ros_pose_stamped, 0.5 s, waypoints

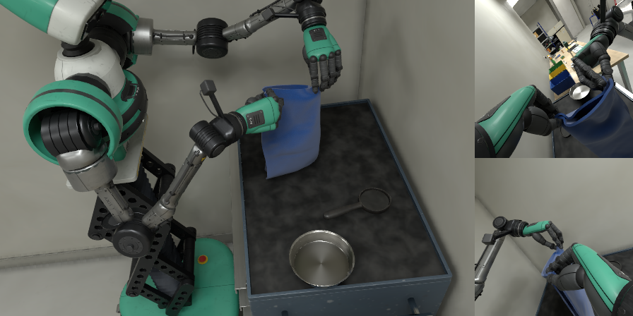R 431 -82 306, 19 93 -31, 98 -15 13, 0, tips 14 39 125, 23 52 126, 4 51 126, -13 47 122, -28 49 109. L 552 -69 304, 2 -25 -97, -7 96 -25, 0, tips 14 -35 125, 20 -52 126, 3 -49 126, -12 -47 122, -27 -49 109. Camera 398 -898 889, -6 72 -69, 99 -4 -13
right_pose: {position: {x: 0.4308, y: -0.0818, z: 0.3064}, orientation: {x: -0.589, y: -0.553, z: -0.479, w: 0.343}}
right_gripper: {position: 0.0000}
right_thumb: {thumb_x: 0.0144, thumb_y: 0.0389, thumb_z: 0.1255}
right_index: {index_x: 0.0234, index_y: 0.0516, index_z: 0.1261}
right_middle: {middle_x: 0.0039, middle_y: 0.0508, middle_z: 0.1260}
right_ring: {ring_x: -0.0128, ring_y: 0.0470, ring_z: 0.1219}
right_little: {little_x: -0.0276, little_y: 0.0489, little_z: 0.1091}
left_pose: {position: {x: 0.5524, y: -0.0694, z: 0.3044}, orientation: {x: -0.036, y: 0.991, z: -0.128, w: 0.005}}
left_gripper: {position: 0.0002}
left_thumb: {thumb_x: 0.0144, thumb_y: -0.0350, thumb_z: 0.1253}
left_index: {index_x: 0.0205, index_y: -0.0517, index_z: 0.1260}
left_middle: {middle_x: 0.0034, middle_y: -0.0487, middle_z: 0.1258}
left_ring: {ring_x: -0.0123, ring_y: -0.0465, ring_z: 0.1218}
left_little: {little_x: -0.0271, little_y: -0.0492, little_z: 0.1087}

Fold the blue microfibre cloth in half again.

right_pose: {position: {x: 0.4307, y: -0.0823, z: 0.3070}, orientation: {x: -0.579, y: -0.540, z: -0.492, w: 0.363}}
right_thumb: {thumb_x: 0.0166, thumb_y: 0.0577, thumb_z: 0.1186}
right_index: {index_x: 0.0202, index_y: 0.0397, index_z: 0.1212}
right_middle: {middle_x: 0.0044, middle_y: 0.0455, middle_z: 0.1236}
right_ring: {ring_x: -0.0128, ring_y: 0.0475, ring_z: 0.1219}
right_little: {little_x: -0.0275, little_y: 0.0493, little_z: 0.1091}
left_pose: {position: {x: 0.5522, y: -0.0687, z: 0.3044}, orientation: {x: -0.034, y: 0.991, z: -0.128, w: 0.004}}
left_gripper: {position: 0.0000}
left_thumb: {thumb_x: 0.0165, thumb_y: -0.0541, thumb_z: 0.1191}
left_index: {index_x: 0.0198, index_y: -0.0415, index_z: 0.1221}
left_middle: {middle_x: 0.0046, middle_y: -0.0435, middle_z: 0.1236}
left_ring: {ring_x: -0.0123, ring_y: -0.0473, ring_z: 0.1218}
left_little: {little_x: -0.0271, little_y: -0.0501, little_z: 0.1087}
